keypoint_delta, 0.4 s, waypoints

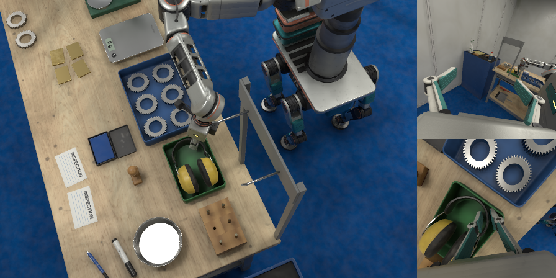R -110 1314 566, -21 98 -1, 35 8 93, 22. L 862 938 893, -59 13 -80, -81 -2 59, 144. Camera 2249, -5 91 40, 100 5 0

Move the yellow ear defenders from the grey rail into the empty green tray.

R505434500486496464513503535 L500500500
